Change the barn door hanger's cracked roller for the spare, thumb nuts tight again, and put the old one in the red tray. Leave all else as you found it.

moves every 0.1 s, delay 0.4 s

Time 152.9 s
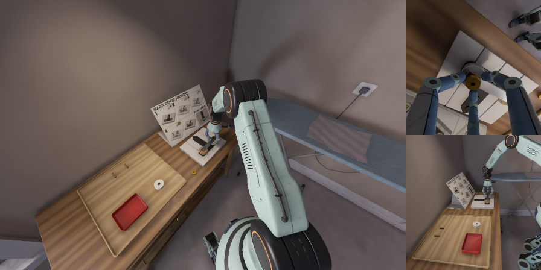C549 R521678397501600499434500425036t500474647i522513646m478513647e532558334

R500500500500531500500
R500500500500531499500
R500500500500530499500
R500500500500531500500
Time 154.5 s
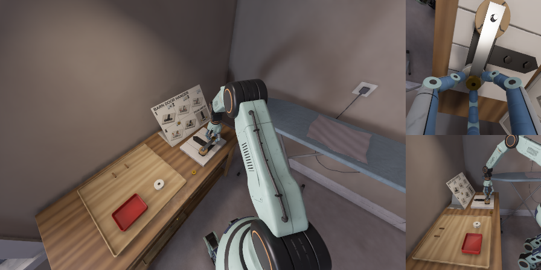C549 R522678397500600499442501581036t500474647i522513646m478513647e533558334

R500500501500531500500
R500500500500531500500
R500500500500528500500
R500500500500517500500
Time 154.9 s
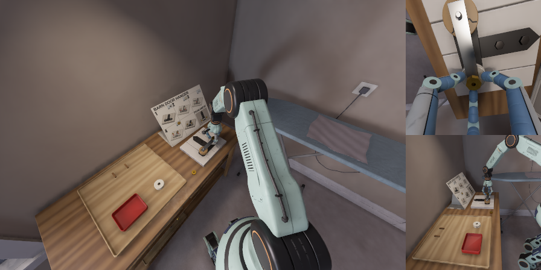C549 R522678397500600500490500600036t500474647i522513646m478513647e533557333

hold
hold
hold
hold
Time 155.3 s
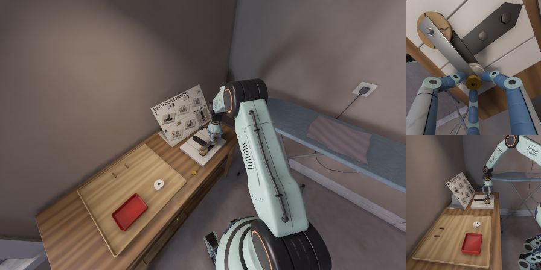C549 R522678397500600500532500595036t500474647i522513646m478513647e533557333

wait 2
Rt500506500i496498500m504497500
hold
Ri496498500m505497500
Rt500506500i496498500m505498500
Rt500501499i496498500m501500499
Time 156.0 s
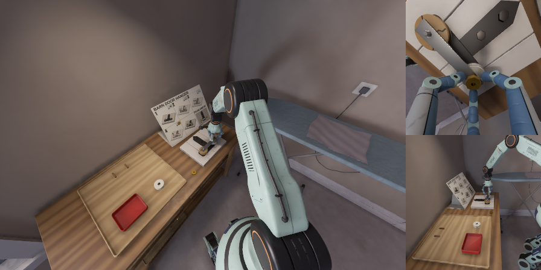C549 R522678397500600500534500594035t500474647i522513646m478513647e533557333

Rt500502499i499499500m503499499
Rt500506497i494496497m508495496
Rt500510496i489494494m513492494
Rt500509496i491495495m511493495
hold
